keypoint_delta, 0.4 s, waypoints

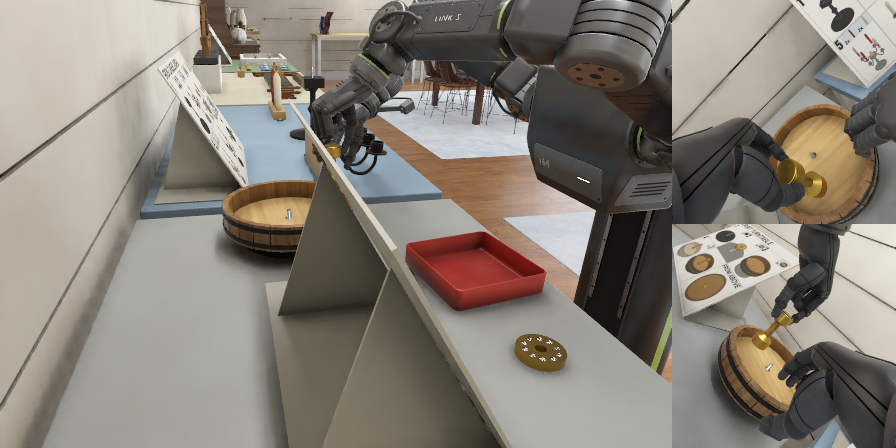R 9 259 868, -21 94 -26, -59 -34 -74, 44, tips 13 11 105, 18 67 106, 4 67 105, -11 68 102, -23 70 92. L -5 205 765, 0 100 0, 99 0 17, 15, tips 13 -20 104, 13 -56 106, 5 -38 53, -9 -36 47, -18 -36 42. Base. Camera 366, 0 41 91, 100 -1 0

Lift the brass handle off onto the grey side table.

R500500500503502503497499496t499500500i500500499m500501500r500499500l500500500 L590515500488499491516499509t502483495i502518494m500500500r500500500l500500500 B500500500
